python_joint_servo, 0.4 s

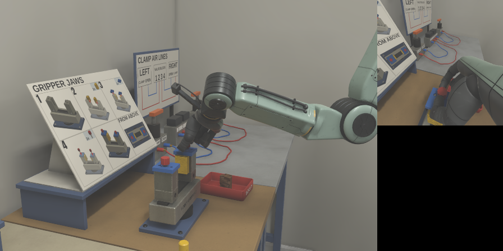R joints -6 16 93 -47 -99 115, 637 -111 172, 46 -18 -87, -36 -93 0, 6, tips 24 38 127, 25 73 130, 8 54 76, -13 52 68. Torso joints 750. Base. Camera 647 907 498, -2 -97 -25, -100 2 1
arm.servo_j([-0.105, 0.280, 1.627, -0.812, -1.730, 2.015])
arm.gripper.move(0.006)
arm.move_thumb(0.024, 0.038, 0.127)
arm.move_index(0.025, 0.073, 0.130)
arm.move_middle(0.008, 0.054, 0.076)
arm.move_ring(-0.013, 0.052, 0.068)
torso.move(0.750)
base.move(0.000, 0.000, 0.000)

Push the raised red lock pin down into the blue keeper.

arm.servo_j([-0.104, 0.280, 1.630, -0.813, -1.734, 2.009])
arm.gripper.move(0.014)
arm.move_thumb(0.024, 0.030, 0.128)
arm.move_index(0.025, 0.078, 0.130)
arm.move_middle(0.008, 0.053, 0.076)
arm.move_ring(-0.013, 0.051, 0.068)
